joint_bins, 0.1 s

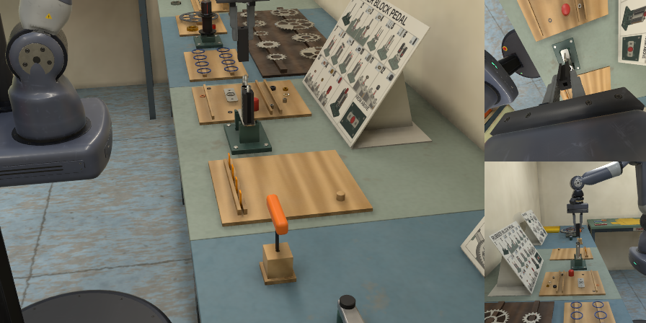R joints -6 22 85 0 72 -83, 480 43 1091, 0 0 -100, 100 -2 0, 22. Torso joints 540. Base. Camera 295 -1205 1456, 13 87 -47, 99 -15 -2

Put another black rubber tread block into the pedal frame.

128 130 129 129 126 128 42 128 128 128 128
